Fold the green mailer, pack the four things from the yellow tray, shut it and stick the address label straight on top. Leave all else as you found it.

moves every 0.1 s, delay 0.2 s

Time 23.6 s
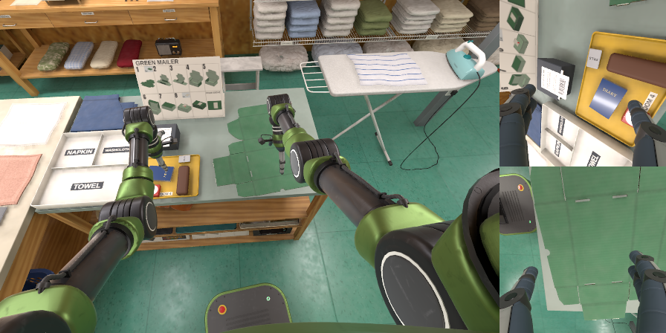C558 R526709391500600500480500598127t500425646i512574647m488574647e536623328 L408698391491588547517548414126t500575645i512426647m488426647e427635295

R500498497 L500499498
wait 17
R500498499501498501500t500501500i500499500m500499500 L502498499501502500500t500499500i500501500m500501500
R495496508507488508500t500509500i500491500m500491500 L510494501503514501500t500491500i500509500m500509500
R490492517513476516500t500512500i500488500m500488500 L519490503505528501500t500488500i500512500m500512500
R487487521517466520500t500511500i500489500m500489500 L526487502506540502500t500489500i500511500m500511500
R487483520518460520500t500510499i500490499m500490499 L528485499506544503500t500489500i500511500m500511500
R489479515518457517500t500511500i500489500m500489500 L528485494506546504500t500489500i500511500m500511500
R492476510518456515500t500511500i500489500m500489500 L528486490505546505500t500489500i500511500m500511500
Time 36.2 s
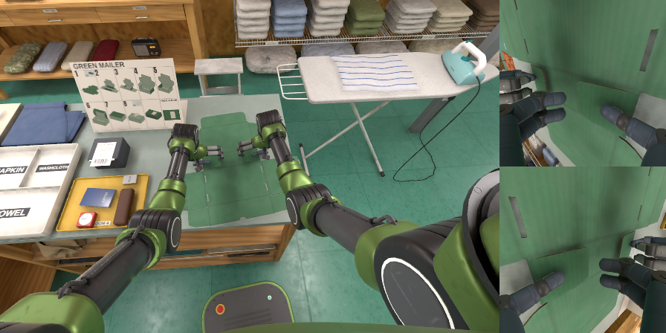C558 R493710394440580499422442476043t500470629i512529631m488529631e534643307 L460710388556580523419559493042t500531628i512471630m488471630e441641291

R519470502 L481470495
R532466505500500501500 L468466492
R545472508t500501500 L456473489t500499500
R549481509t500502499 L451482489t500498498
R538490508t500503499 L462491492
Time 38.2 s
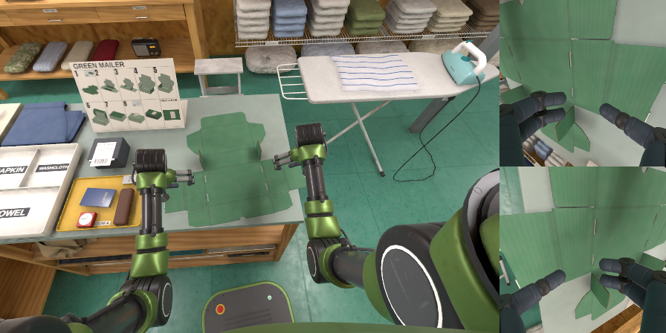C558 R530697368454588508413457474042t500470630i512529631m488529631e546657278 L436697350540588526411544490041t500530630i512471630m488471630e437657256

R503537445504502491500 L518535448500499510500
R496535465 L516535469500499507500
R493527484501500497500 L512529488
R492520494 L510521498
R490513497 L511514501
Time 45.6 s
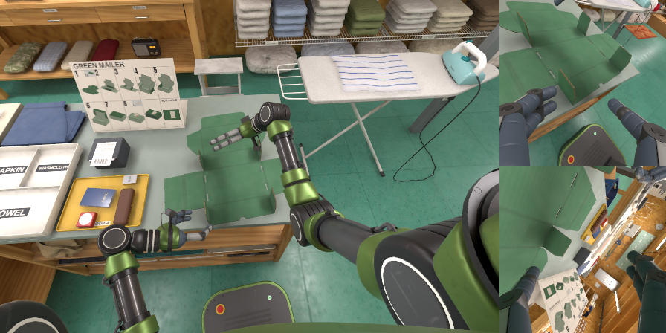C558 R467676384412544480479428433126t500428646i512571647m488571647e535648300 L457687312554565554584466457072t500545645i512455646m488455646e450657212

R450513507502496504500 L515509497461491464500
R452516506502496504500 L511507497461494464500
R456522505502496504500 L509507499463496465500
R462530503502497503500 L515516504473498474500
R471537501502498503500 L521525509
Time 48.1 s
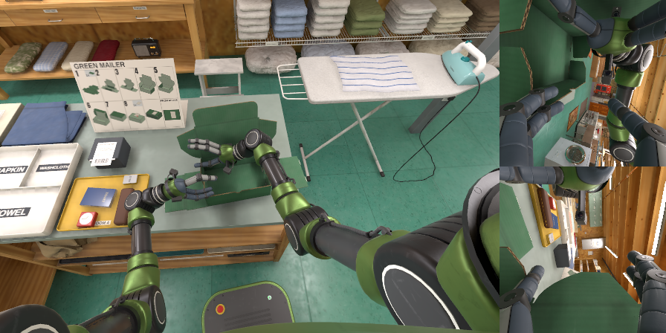C558 R448679371400497494503400499121t500433647i512571647m488571647e533650295 L462684345591530528528404509065t500545645i512458647m488466646e434659250

R501503497t500491496 Li500486499m500484499
Rt500490496 Li500485499m500483499
Rt500489496 Li500485498m500482498
Rt500489496 Li500484498m500480498
Rt500489496 Li500484498m500480498
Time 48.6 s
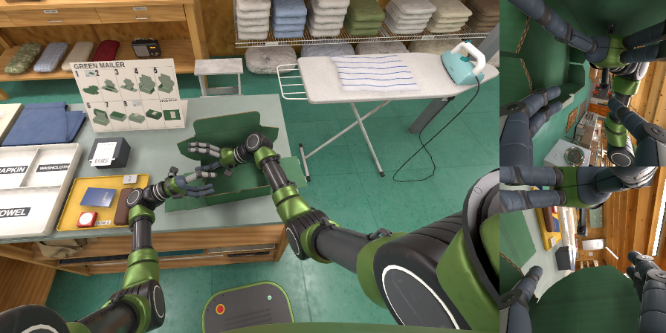C558 R448679369400497493503400499123t500431646i512571647m488571647e534652293 L462684348591529529528404509066t500545645i512460647m488463647e433658253

R501505499t500489495 L499507506i500483498m500479498
R501506497t500489495 L498506517m500478498
Rt500488495 L497505527i500483497m500478497
R501506497 L496506533m500478497
R501506498t500487495 L495509531i500485498
L495511525m500481497
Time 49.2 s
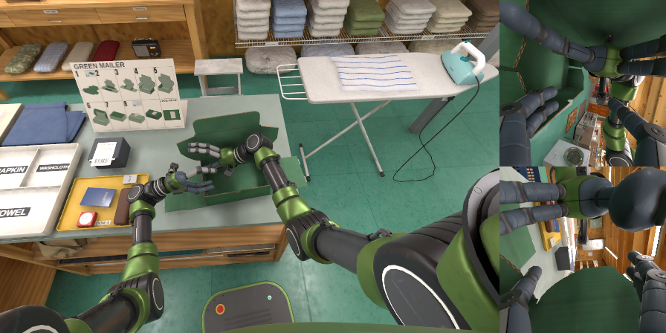C558 R448679369400497493503400499124t500431646i512571647m488571647e534652293 L462684353591529529527404509072t500545645i512454646m488457647e431657257

R501506498t500486494 L496513517i500497500m500481496
Rt500485493 L498515508i500508501m500481496
R501499498 L499517503i500505500
R501487498t500484493 L500518501i500502500
R501480499 L500517499
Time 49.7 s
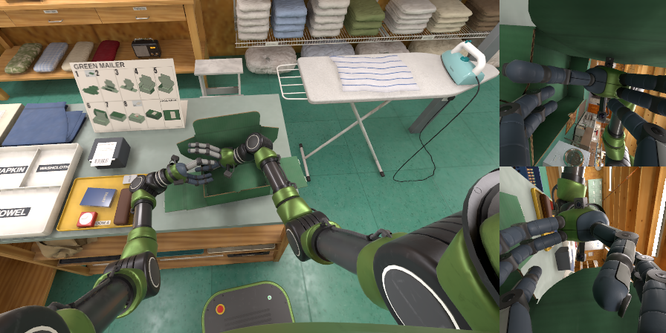C558 R448679368400497493503400499125t500429646i512571647m488571647e534652293 L460686362591529529527404509070t500545645i512457647m488458647e428653269

R501480500 L501516499m500476497
R514484502t500501500 Li500489500m500474497
R536489503t500510504 Li500486500m500471497
R558493505500500497500t500511505 Li500483499m500469496
R571496506501499492500t500509504 Li500481499m500468495
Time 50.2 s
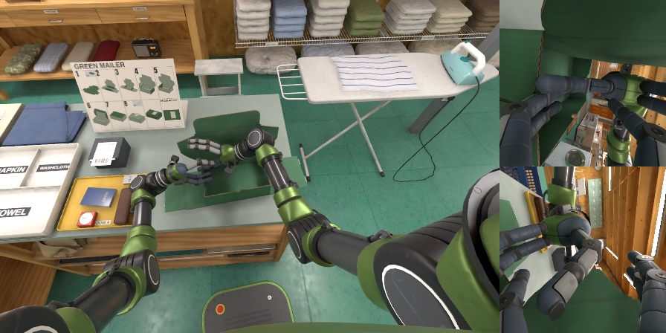C558 R450672368400498493502400500127t500417641i512571647m488571647e535653291 L460687362591530529529405509063t500545645i512466647m488463647e428653270

R577500506502498486500 Li500480499m500467495
R578502507502498481500 Li500478499m500466495
R578505508503498478500 Li500477498m500466494
R577507509503498475500 Li500476498m500465493
R577508509503497473500 Li500476497
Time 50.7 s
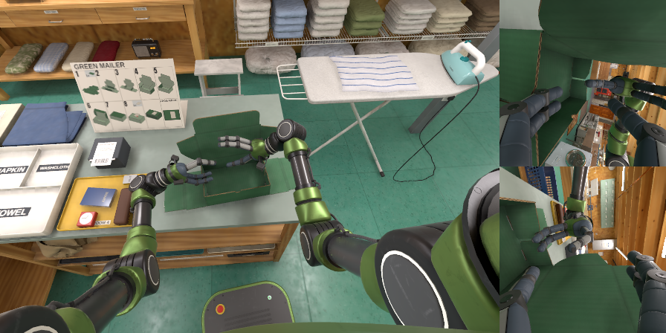C558 R479671370401513492487401498126t500428645i512571647m488571647e542654289 L460687362591531529529405509066t500545645i512463647m488461647e428653270

R577508510503497471500 Li500476497m500465492
R575509510503497470500 Li500475496
R574511510504497469500 Lm500465492
R572514509504497468500 Li500475496
R570516510504497466500
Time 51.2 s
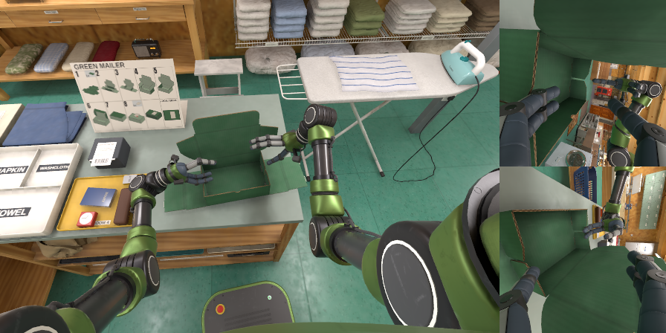C558 R511675372414549491451413492126t500428645i512571647m488571647e547653293 L460687362591531529529405509069t500545645i512459647m488458647e427653270

R568521510504497463500 Li500475496m500466492
R565528511504496460500
R553540510504497463500 Li500475496
R536553507503497471500
R519552504502498481500
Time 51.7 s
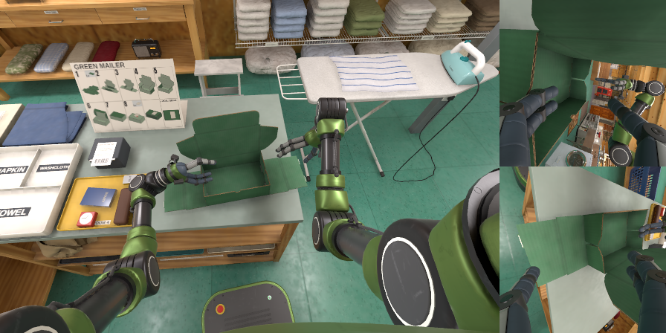C558 R542686376451587492414451484126t500428645i512571647m488571647e549652295 L460687363590531530530405509071t500545645i512457647m488456647e427653270

R507537502
Li500476495
hold
Li500476495
Lm500469492
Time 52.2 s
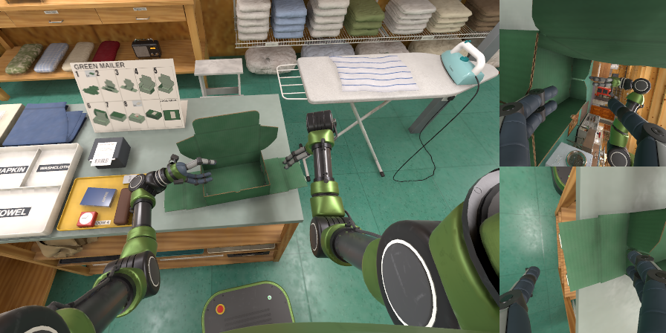C558 R548699376466594493408465482126t500428645i512571647m488571647e548653292 L460686363590531530530405509072t500545645i512456647m488455647e428653269

hold
Li500477496
R498502503 Lm500470492
R498503505
R498503506 Lm500471492
hold
R498502504 Li500478496
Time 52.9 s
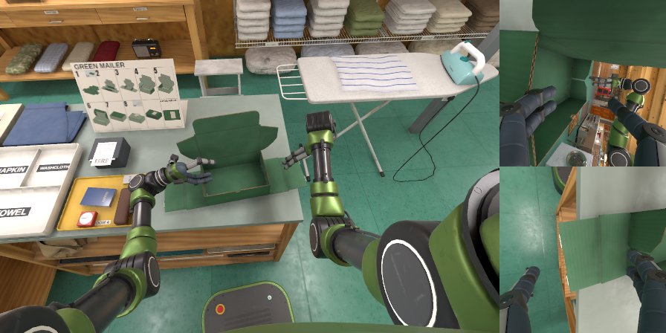C558 R548700377466594493408466482126t500428645i512571647m488571647e548653293 L459686363590532530530405509073t500545645i512455647m488454647e428653269

Lm500471493
hold
Lm500472493
R499503502t500504500i500497500m500497500 Li500479497m500472494
R503515504500500501500t500512500i500488500m500488500
R507530505499500503500t500512500i500488500m500488500 Lm500472494
R506541505498500506500t500511500i500489500m500489500
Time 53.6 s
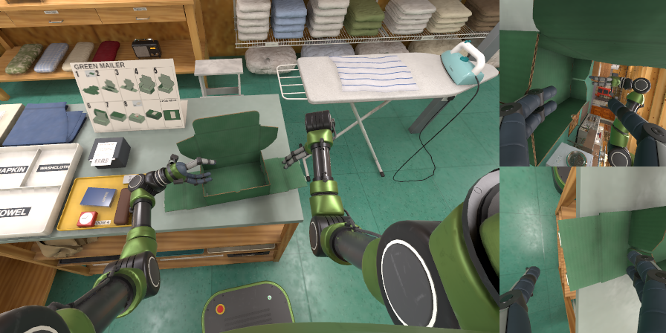C558 R547700377466594494408466482124t500429646i512570647m488570647e548653293 L459686363590532530531405509072t500545645i512455647m488455646e428653269

R502545504498500507500t500511500i500489500m500489500 Lm500473494
R496538502498500508500t500512500i500489500m500489500 Li500480496
R490529500499500508500t500511500i500489500m500489500 Li500481497
R484517499499500506500t500511494i500489495m500489495 Lm500473495
R479508498t500511489i500488490m500488490
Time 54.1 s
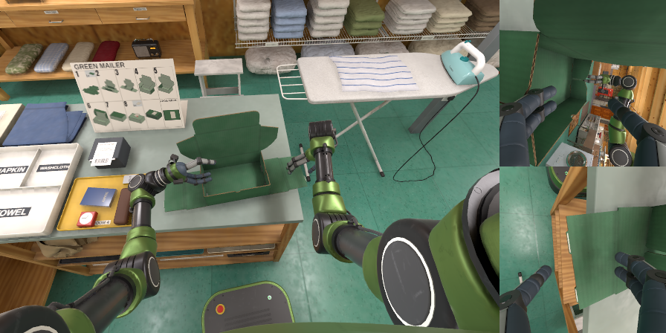C558 R549714378459591491411458483087t500448646i512552647m488552647e549652294 L459686363590532530531405509073t500545645i512455647m488455647e428653269

R480495498t500513485i500487485m500487485 Li500481497m500474495
R484485499t500511489i500489488m500489488
R488475500t500504499i500498499m500498499 Li500481497
R491470501t500509497i500495499m500495499
R493469501499500502500t500514494i500491498m500491498 Li500482497m500475495
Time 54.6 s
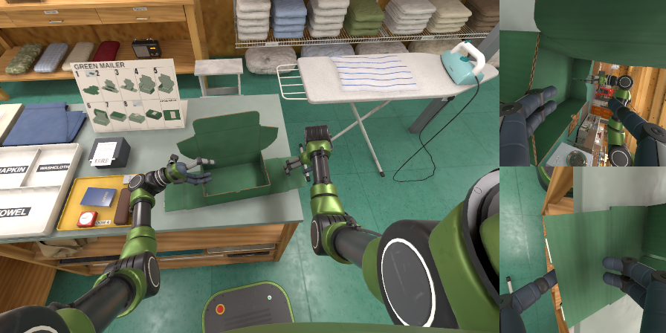C558 R542714376454589491413453483047t500468631i512531632m488531632e548653293 L459686363590532530531405509072t500545645i512455647m488455647e428653269

R493468501499500504500t500515492i500488496m500488496
R489465500498500507500t500496499i500501498m500501498
R483460499498500510500t500489502
R475456497497500511500t500487503 Lm500476495
R468454496497500510500t500492502
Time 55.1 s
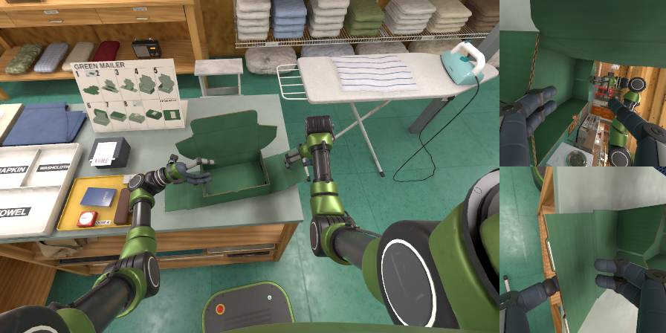C558 R539701376450586491415449483032t500476628i512525631m488525631e548653293 L459686363590532530531405509073t500545645i512455647m488455647e428653269

R459458494499499508500 Li500483497
R451464493501499506500t500499500
R445474491503499504500t500502500
R442482491504499503500t500504499 Lm500477496
R443491491t500505499
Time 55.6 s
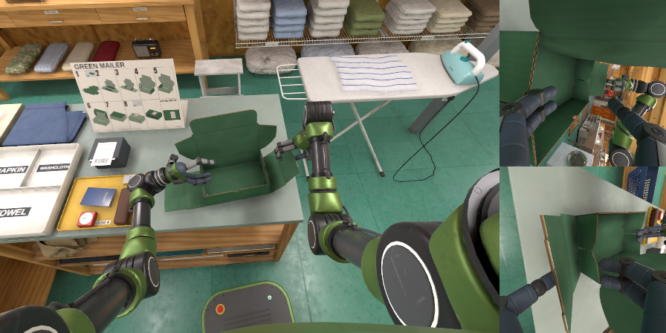C558 R526684373441580490422440484048t500464631i512529631m488529631e546653294 L459687363590533529531405509072t500545645i512456647m488455647e428653269

R446498490502500503500t500505499
R462501488505499514500
R480502486509497528500t500503500
R499504490506495539500t500503500
R510508496501494542500
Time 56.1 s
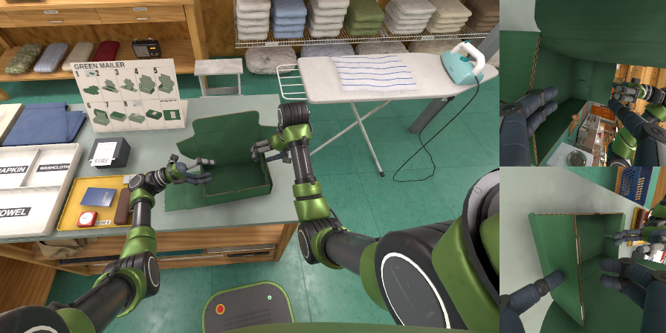C558 R504679369437577493425437480044t500468630i512529631m488529631e541654290 L459687362590532529531405509071t500545645i512457647m488456647e428653269

R517516502497495534500 Li500480497
R519525505497497523500 Lm500476495
R517531505498499510500
R514532505500501499500t500497501
R506528504503503484500t500495502
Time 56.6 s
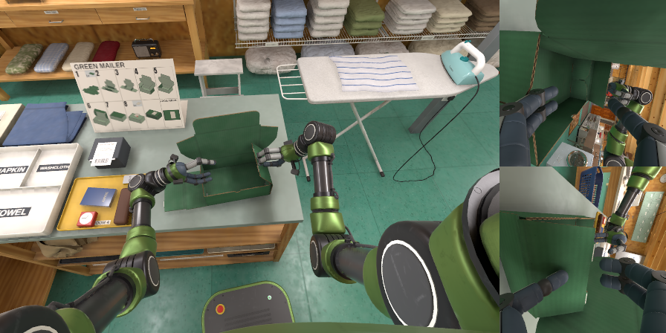C558 R506682366409540490464411474039t500473629i512529631m488529631e548657282 L459687363590532529531405509071t500545645i512457647m488456647e427653269

R497522502505506471500t500493503 Li500479497m500475495
R491516502508508461500
R490513502509509456500
R491511503509510455500t500500499
R492511504509510456500t500501499
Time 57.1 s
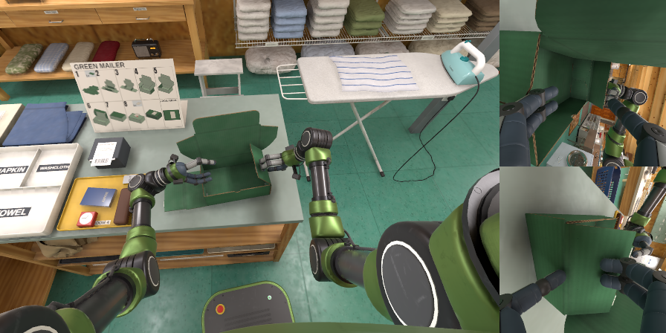C558 R509692366419559496445422472043t500469630i512530630m488529631e546658279 L459687363590532529531405509071t500545645i512457647m488457647e427653269

R494508504507508467500 Li500478497
Ri500499502 L503517498500501495500
hold
R500503503501501497500
Li500478496m500474495
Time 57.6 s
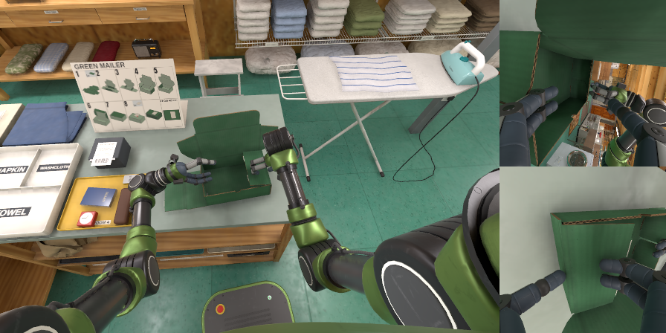C558 R508696367458590511411462474043t500470629i512529629m488529631e541658277 L459687363590532529530405509071t500545645i512457647m488457647e428653270

L503517498
R498506503501501493500i500501502 Li500477496
R497510504503504481500
R497517505505506472500
R499523505506506473500
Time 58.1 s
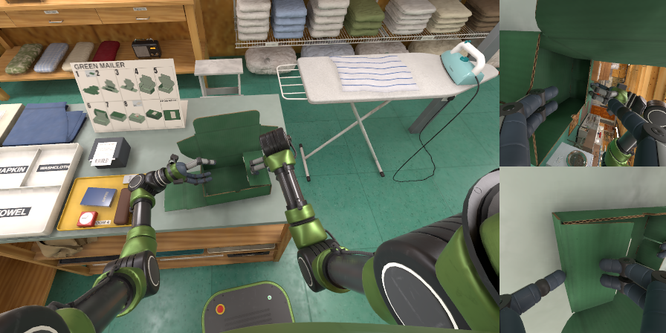C558 R508696367463592513409467475043t500470629i512529631m488529631e539658277 L459687363590532530530405509071t500545645i512457647m488456647e428653270

R502530505505505480500
R505534504503503488500
R506532504 Li500476496
R505522503
Ri500499500
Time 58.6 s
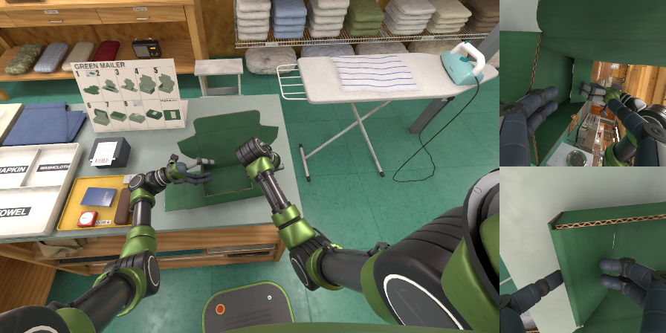C558 R509704368490598519402494480043t500470629i512530631m488529631e536657279 L460687363590532529530405509071t500545645i512457647m488456647e428653270

hold
Ri500498499 L503517498
hold
R500503502t500503500i500501500m500497500
R503506503498499501500t500505500i500502500m500495500 Li500476495
R505509503496499503500m500498500
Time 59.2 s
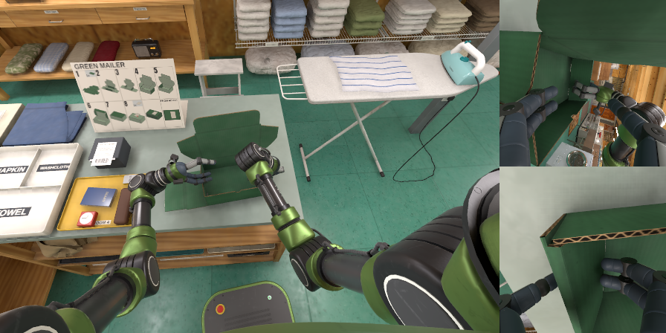C558 R510709368493598520402497481044t500470629i512531631m488529631e536657278 L459687363590532529530405509071t500545645i512457647m488456647e428653270

R505509503495499503500t500505500m500500499 Li500475495
Rt500505500m500501500
Rt500505500
Rt500505500m500500501
R500503503498499506500t500505500
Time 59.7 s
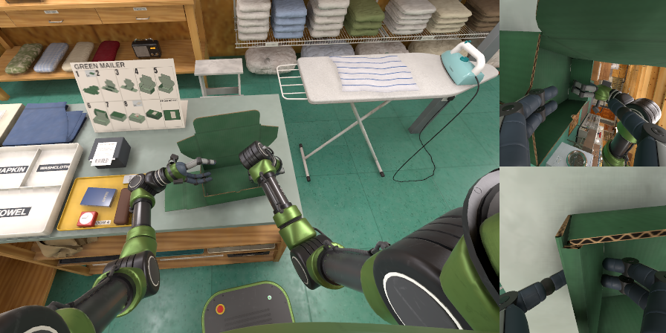C558 R511711368489598516402493480037t500477629i512533631m488530630e537657279 L459687363590532530530405509071t500545645i512457647m488456647e428653270

R501503503497498513500t500505500
R501503503496496520500t500505500
R501502502496496522500t500505500
R500501502497497517500t500501499i500498499m500500499
R500501502498499509500t500505496i500492498m500494498
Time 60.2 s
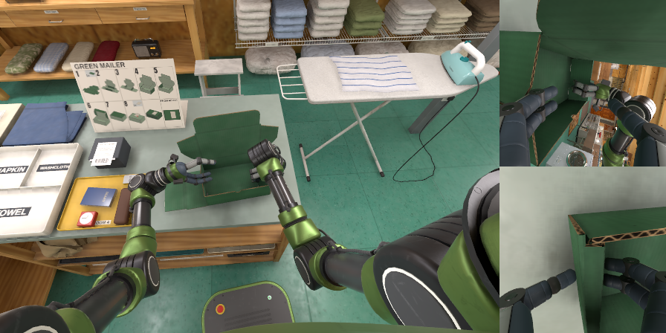C558 R511712368475596512405478478031t500484629i512534632m488531632e539657278 L459686363590532530530405509071t500545645i512457647m488456647e428653270

R499502502501501492500t500510492i500487496m500489496
R499502502504504478500t500512492i500486496m500487496
R498502502505504477500t500512494i500489496m500489496 Li500475496
R497501502t500511496i500493498m500493498
Rt500511496m500495499
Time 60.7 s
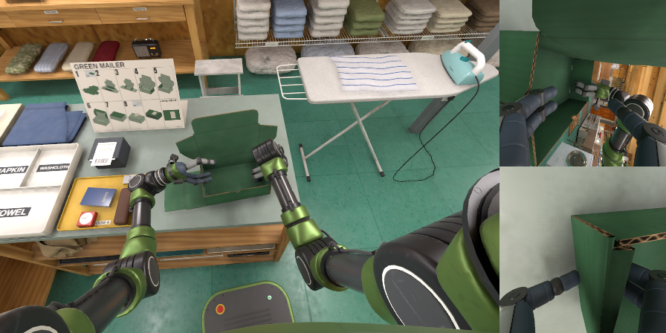C558 R511712368477597513404480478016t500490625i512523628m488522628e539658278 L459686363590532530531405509072t500545645i512456647m488456647e428653269

Rt500511495i500496500
Rt500512494i500496500m500495499 Li500476495m500476495
R495501502500500499500i500496500
Rt500511494m500495499 Lm500477495
Ri500497500 Li500477495
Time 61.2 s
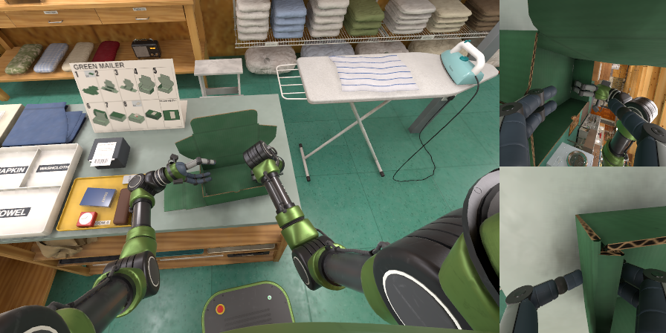C558 R512712368486598515403489479008t500494626i512518628m488518627e537657278 L459686363590532530531405509073t500545645i512455647m488455647e427653269

Rm500497500
L502511498t500498498i500494498m500494498
L502497498t500494500i500502500m500502500
Rt500511493 L502484498t500486498i500508500m500509500
Rt500512494i500495499m500494499 L501470498t500482496i500513499m500512499
Ri500494498m500492497 L500466497508500502500t500487496i500512499
